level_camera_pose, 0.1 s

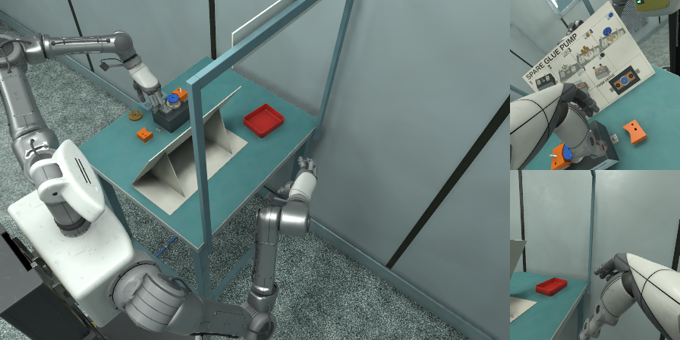R 164 1055 770, -21 70 68, 61 -45 65, 104, tips 9 -10 133, 25 112 135, 7 113 135, -11 113 131. L -331 1078 1088, 0 100 1, -79 0 61, 57, tips 13 -14 134, 26 -87 135, 7 -87 135, -11 -43 71. Base. Camera 1220, 4 80 60, 100 -5 0
R541764443479570568561455565104t500500500i500500500m500500500r500500500 L417769522500600501421500561057t500500500i500500500m500500500r500500500 B500500500

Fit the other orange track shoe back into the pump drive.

R541764442479570568562455565104 L410776514500600500421500562057
